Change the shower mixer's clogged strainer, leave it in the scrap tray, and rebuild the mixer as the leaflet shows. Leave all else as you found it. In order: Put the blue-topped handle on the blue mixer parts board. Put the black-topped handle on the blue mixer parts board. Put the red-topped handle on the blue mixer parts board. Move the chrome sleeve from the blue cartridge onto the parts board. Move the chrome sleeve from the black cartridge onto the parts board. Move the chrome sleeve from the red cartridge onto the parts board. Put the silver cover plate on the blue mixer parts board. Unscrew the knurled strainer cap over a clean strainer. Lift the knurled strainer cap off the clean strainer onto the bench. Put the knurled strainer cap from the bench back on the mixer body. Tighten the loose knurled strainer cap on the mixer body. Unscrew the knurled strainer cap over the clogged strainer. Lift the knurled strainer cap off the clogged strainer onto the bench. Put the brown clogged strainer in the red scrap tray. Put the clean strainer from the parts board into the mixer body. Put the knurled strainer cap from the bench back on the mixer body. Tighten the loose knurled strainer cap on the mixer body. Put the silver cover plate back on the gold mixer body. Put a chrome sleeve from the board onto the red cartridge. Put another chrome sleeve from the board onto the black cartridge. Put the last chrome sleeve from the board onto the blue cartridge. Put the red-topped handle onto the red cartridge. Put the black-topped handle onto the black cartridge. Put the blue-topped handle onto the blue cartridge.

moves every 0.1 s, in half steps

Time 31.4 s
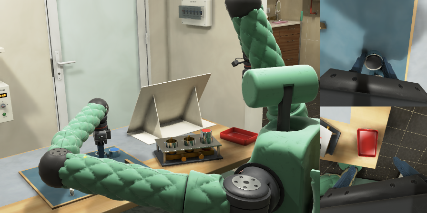C517 R601642720500600499546501589110e573530610 L435691667501600499476501597046e427640541

hold
hold
L502498499500500500520
hold
hold
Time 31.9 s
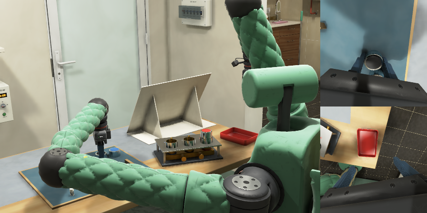C517 R601642720500600499546501589110e573530610 L435691667501600499476502597059e427640542

hold
hold
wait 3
L502486496
L502476496
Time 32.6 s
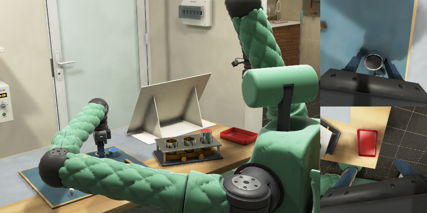C517 R601642720500600499546501589110e573530610 L435690667501600499476502597066e427640541

L502464499
L503456500
L504448502
L503446500
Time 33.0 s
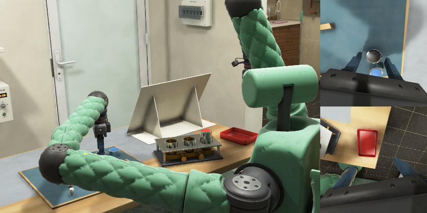C517 R601642720500600499546501589110e573530610 L435682667501600499476502597066e427636542

L507440500e507474510
L516438498
L532438498
L547442499
